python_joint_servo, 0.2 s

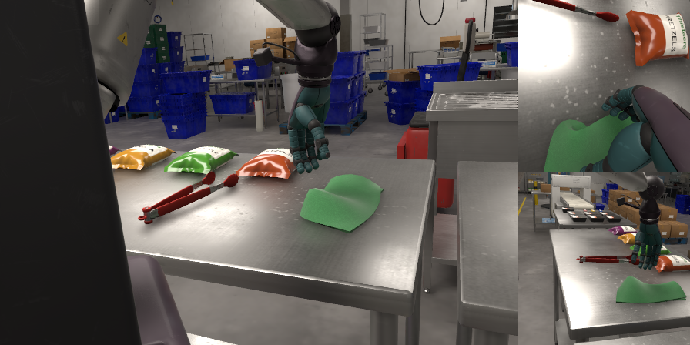R joints 56 37 -1 77 9 62 -61, 353 -427 96, -48 0 -88, 88 1 -48, 82, tips 15 -2 125, 21 95 125, 4 96 125, -13 96 122, -27 96 106. Torso joints 677. Camera -332 -66 297, 90 -33 -27, -36 -93 -7
arm.servo_j([0.976, 0.639, -0.019, 1.345, 0.156, 1.085, -1.068])
arm.gripper.move(0.082)
arm.move_thumb(0.015, -0.002, 0.125)
arm.move_index(0.021, 0.095, 0.125)
arm.move_middle(0.004, 0.096, 0.125)
arm.move_ring(-0.013, 0.096, 0.122)
arm.move_little(-0.027, 0.096, 0.106)
torso.move(0.677)

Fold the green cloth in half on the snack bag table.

arm.servo_j([0.986, 0.571, -0.045, 1.456, 0.212, 0.950, -0.959])
arm.move_thumb(0.015, -0.001, 0.125)
arm.move_ring(-0.013, 0.096, 0.121)
